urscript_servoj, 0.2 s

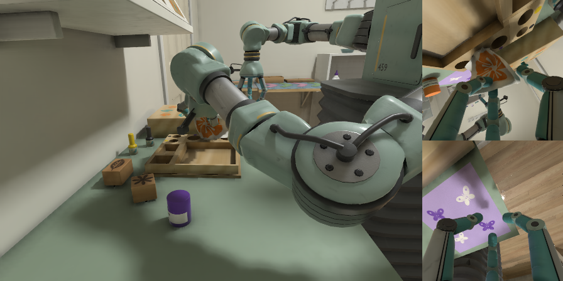R joints 107 70 -106 121 -118 104 -15, 393 -356 88, 0 0 -100, -85 -53 0, 42, tips 0 -29 146, 25 15 146, -25 14 146. L joints 57 23 -50 94 -113 79 32, 529 -52 107, 3 -83 -55, 100 2 3, 33, tips 0 56 146, 8 -4 146, -8 -4 146. Torso joints 262. Base. Camera 455 566 261, 10 -93 -35, -99 -10 -3
servoj([1.8593, 1.2193, -1.8563, 2.1150, -2.0680, 1.8216, -0.2570]) # right
rq_move(180) # right
set_thumb([0.000, -0.029, 0.146]) # right
set_index([0.025, 0.015, 0.146]) # right
set_middle([-0.025, 0.014, 0.146]) # right
servoj([1.0030, 0.3997, -0.8657, 1.6413, -1.9660, 1.3804, 0.5512]) # left
rq_move(196) # left
set_thumb([0.000, 0.056, 0.146]) # left
set_index([0.008, -0.004, 0.146]) # left
set_middle([-0.008, -0.004, 0.146]) # left
set_torso([0.262])
set_base([0.000, 0.000, 0.0000])

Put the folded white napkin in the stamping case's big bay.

rq_move(179) # right
set_index([0.025, 0.015, 0.147]) # right
set_middle([-0.026, 0.015, 0.146]) # right
servoj([1.0192, 0.4515, -0.8995, 1.6106, -1.9468, 1.4294, 0.4866]) # left
rq_move(203) # left
set_index([0.005, -0.003, 0.145]) # left
set_middle([-0.005, -0.003, 0.145]) # left
set_base([0.000, 0.000, 0.0001])
